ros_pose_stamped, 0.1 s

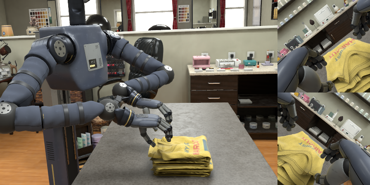R 485 -183 137, 34 26 -91, 79 44 42, 40, tips 15 19 124, 21 74 126, 4 75 125, -12 75 121, -28 77 109. L 440 -42 138, 43 -1 -90, -90 -11 -42, 40, tips 15 -19 124, 21 -74 125, 4 -74 125, -12 -75 122, -28 -77 109. Base. Camera 834 -1110 543, -40 89 -23, 91 41 -4
right_pose: {position: {x: 0.4853, y: -0.1826, z: 0.1374}, orientation: {x: 0.490, y: 0.844, z: 0.202, w: 0.082}}
right_gripper: {position: 0.0401}
right_thumb: {thumb_x: 0.0154, thumb_y: 0.0193, thumb_z: 0.1244}
right_index: {index_x: 0.0209, index_y: 0.0741, index_z: 0.1255}
right_middle: {middle_x: 0.0038, middle_y: 0.0748, middle_z: 0.1254}
right_ring: {ring_x: -0.0121, ring_y: 0.0747, ring_z: 0.1215}
right_little: {little_x: -0.0276, little_y: 0.0767, little_z: 0.1092}
left_pose: {position: {x: 0.4403, y: -0.0419, z: 0.1383}, orientation: {x: -0.728, y: 0.650, z: -0.166, w: 0.142}}
left_gripper: {position: 0.0399}
left_thumb: {thumb_x: 0.0151, thumb_y: -0.0192, thumb_z: 0.1242}
left_index: {index_x: 0.0210, index_y: -0.0743, index_z: 0.1253}
left_middle: {middle_x: 0.0037, middle_y: -0.0740, middle_z: 0.1251}
left_ring: {ring_x: -0.0123, ring_y: -0.0754, ring_z: 0.1219}
left_little: {little_x: -0.0276, little_y: -0.0772, little_z: 0.1091}
base: {forward: 0.0000, left: 0.0000, turn_left: 0.000}

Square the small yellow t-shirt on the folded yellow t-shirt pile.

right_pose: {position: {x: 0.4871, y: -0.1846, z: 0.1255}, orientation: {x: 0.486, y: 0.842, z: 0.214, w: 0.095}}
right_gripper: {position: 0.0399}
right_thumb: {thumb_x: 0.0154, thumb_y: 0.0195, thumb_z: 0.1244}
right_index: {index_x: 0.0209, index_y: 0.0736, index_z: 0.1255}
right_middle: {middle_x: 0.0037, middle_y: 0.0750, middle_z: 0.1254}
right_ring: {ring_x: -0.0121, ring_y: 0.0746, ring_z: 0.1214}
right_little: {little_x: -0.0275, little_y: 0.0766, little_z: 0.1092}
left_pose: {position: {x: 0.4433, y: -0.0400, z: 0.1275}, orientation: {x: -0.724, y: 0.649, z: -0.176, w: 0.156}}
left_gripper: {position: 0.0400}
left_thumb: {thumb_x: 0.0152, thumb_y: -0.0189, thumb_z: 0.1242}
left_index: {index_x: 0.0210, index_y: -0.0743, index_z: 0.1252}
left_middle: {middle_x: 0.0037, middle_y: -0.0742, middle_z: 0.1251}
left_ring: {ring_x: -0.0123, ring_y: -0.0744, ring_z: 0.1218}
left_little: {little_x: -0.0275, little_y: -0.0776, little_z: 0.1090}
